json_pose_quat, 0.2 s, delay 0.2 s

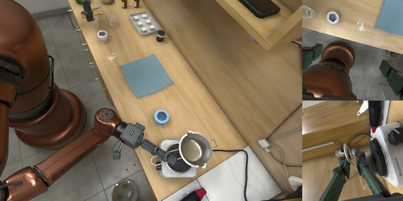R 559 -734 886, 55 -83 0, 0 0 -100, 13. L 501 -100 1030, 0 0 -100, 0 -100 0, 138. Camera 427 -725 1438, 28 35 -89, 89 -45 10
{"right": {"position": [0.559, -0.734, 0.886], "rotation": [0.205, -0.204, 0.676, -0.678], "gripper": 0.013}, "left": {"position": [0.501, -0.100, 1.030], "rotation": [0.000, -1.000, 0.000, 0.000], "gripper": 0.138}}

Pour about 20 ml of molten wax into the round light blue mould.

{"right": {"position": [0.559, -0.734, 0.887], "gripper": 0.000}}
